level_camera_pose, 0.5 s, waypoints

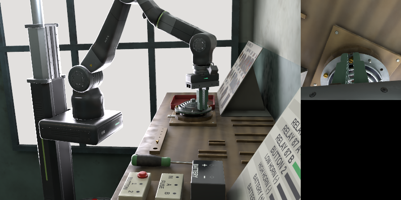R 177 310 1178, 0 100 0, -93 0 -36, 8. Base. Camera 378, -1 23 97, 100 4 0
R544577544500600500407500464008 B500500500

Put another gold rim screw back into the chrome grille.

R544578544500600500407500464019
